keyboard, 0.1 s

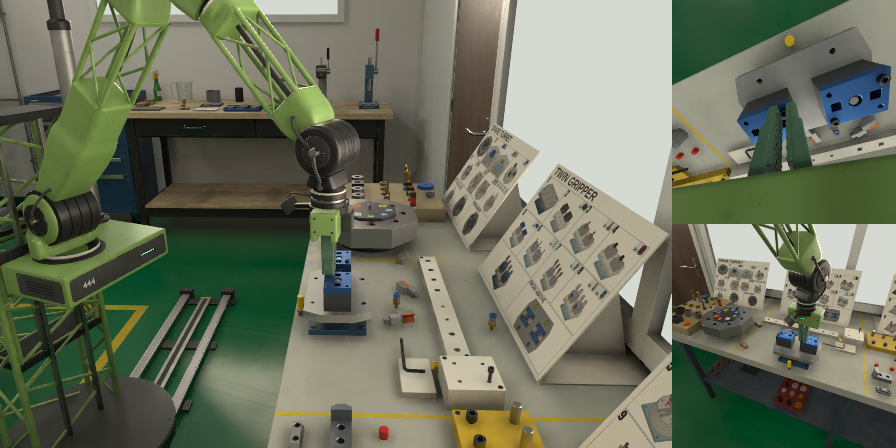R -13 427 869, 0 100 -1, 16 0 99, 7. Camera 535, 0 35 94, 100 0 0

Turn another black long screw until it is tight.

> d1 q8 z14
